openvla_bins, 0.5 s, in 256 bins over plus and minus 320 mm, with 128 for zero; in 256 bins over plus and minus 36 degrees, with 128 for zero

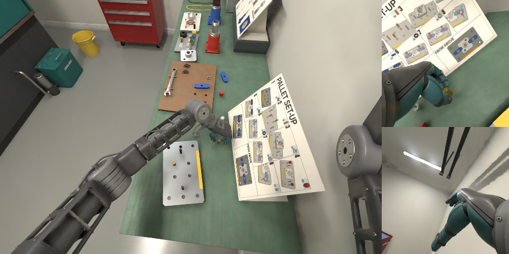R 199 -358 97, -13 -61 78, 5 -79 -61, 96, tips 15 -12 123, 21 106 124, 4 106 125, -13 107 122. L 127 61 734, 0 50 87, -99 -10 5, 24, tips 15 -28 124, 24 -66 126, 6 -66 126, -10 -40 66. Base. Head 6 60. Camera 1598, 0 -50 -87

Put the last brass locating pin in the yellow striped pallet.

128 128 128 128 128 128 255 128 128 128 128 128 128 128 128 128 128 128 128 128 128 128 128 128 128 15 128 124 128 128 133 128 128 132 128 128 128 128 128 128 128 128 128
